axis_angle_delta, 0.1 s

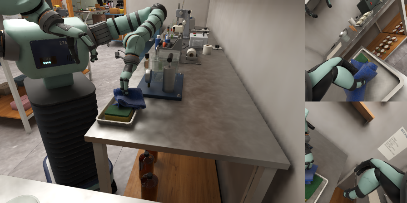R 505 15 255, 19 21 -96, 81 53 27, 52, tips 13 7 105, 18 72 105, 4 71 106. L 439 181 74, -1 0 -100, -71 70 1, 9, tips 18 -27 105, 17 -49 105, 3 -48 105. Camera 1082 -151 427, -71 52 -48, 58 82 3

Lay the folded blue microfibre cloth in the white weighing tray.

right position: -0.1 0.0 0.0; rotation: -0.86 -0.49 -0.15 0.1; gripper: 5.3; thumb: 0.0 -0.1 0.0; index: 0.0 0.0 0.0; middle: 0.0 -0.1 0.0
left position: -1.1 0.9 0.1; rotation: -0.97 -0.14 -0.20 0.4; gripper: 0.0; thumb: -0.4 -1.2 -0.4; index: 0.0 0.8 -0.3; middle: 0.0 0.2 -0.1
